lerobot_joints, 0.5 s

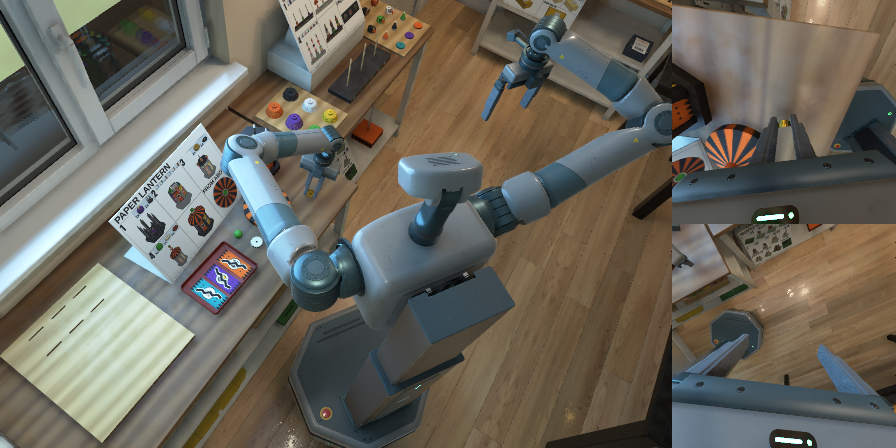R joints 13 112 12 120 -58 100 -148, 360 -484 475, 0 0 -100, 0 -100 0, 128. L joints 83 7 -112 87 -95 80 41, 556 18 35, -5 22 -97, -66 -74 -13, 23. Torso joints 735. Base. Camera -291 456 1490, 42 -28 -87, -41 -91 9
{"right_j1.pos": 12.8, "right_j2.pos": 112.0, "right_j3.pos": 12.3, "right_j4.pos": 119.7, "right_j5.pos": -58.2, "right_j6.pos": 100.1, "right_j7.pos": -147.6, "right_grip.pos": 100, "left_j1.pos": 82.8, "left_j2.pos": 7.4, "left_j3.pos": -112.0, "left_j4.pos": 87.1, "left_j5.pos": -95.3, "left_j6.pos": 79.8, "left_j7.pos": 41.2, "left_grip.pos": 18, "t1.pos": 735.1, "forward.pos": 0.0, "left.pos": 0.0, "turn_left.pos": 0.0}

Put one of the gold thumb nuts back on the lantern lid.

{"right_j1.pos": 12.8, "right_j2.pos": 112.0, "right_j3.pos": 12.3, "right_j4.pos": 119.7, "right_j5.pos": -58.1, "right_j6.pos": 100.0, "right_j7.pos": -147.6, "right_grip.pos": 100, "left_j1.pos": 79.5, "left_j2.pos": -1.1, "left_j3.pos": -112.6, "left_j4.pos": 67.4, "left_j5.pos": -84.5, "left_j6.pos": 91.4, "left_j7.pos": 15.5, "left_grip.pos": 0, "t1.pos": 735.1, "forward.pos": 0.0, "left.pos": -0.1, "turn_left.pos": 0.0}
